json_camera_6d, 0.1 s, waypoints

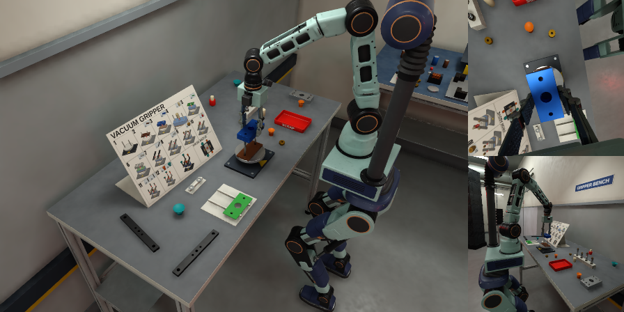R 66 -109 1409, 0 75 66, 85 35 -40, 55. Base. Camera 1857, 0 -76 -65
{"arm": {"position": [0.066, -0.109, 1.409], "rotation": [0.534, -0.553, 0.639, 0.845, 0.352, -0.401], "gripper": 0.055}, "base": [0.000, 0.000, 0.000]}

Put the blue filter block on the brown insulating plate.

{"arm": {"position": [0.066, -0.106, 1.410], "rotation": [0.532, -0.553, 0.641, 0.847, 0.351, -0.400], "gripper": 0.046}, "base": [0.000, 0.000, 0.000]}
